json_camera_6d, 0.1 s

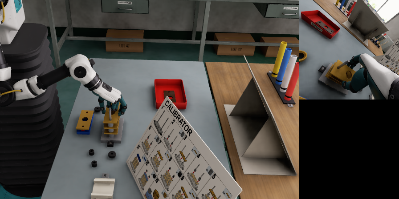R -148 47 1265, -3 83 56, 100 4 -1, 46, tips 15 15 125, 24 76 126, 6 77 125, -10 43 56, -22 42 51. Base. Camera 1683, 3 -81 -58
{"arm": {"position": [-0.148, 0.047, 1.265], "rotation": [0.029, -0.562, 0.827, 0.999, 0.039, -0.008], "gripper": 0.046, "thumb": [0.015, 0.015, 0.125], "index": [0.024, 0.076, 0.126], "middle": [0.006, 0.077, 0.125], "ring": [-0.010, 0.043, 0.056], "little": [-0.022, 0.042, 0.051]}, "base": [0.000, 0.000, 0.000]}

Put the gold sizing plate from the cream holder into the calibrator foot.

{"arm": {"position": [-0.148, 0.046, 1.265], "rotation": [0.029, -0.562, 0.827, 0.999, 0.039, -0.009], "gripper": 0.050, "thumb": [0.015, 0.012, 0.125], "index": [0.024, 0.079, 0.126], "middle": [0.006, 0.080, 0.125], "ring": [-0.010, 0.043, 0.056], "little": [-0.021, 0.042, 0.051]}, "base": [0.000, 0.000, 0.000]}
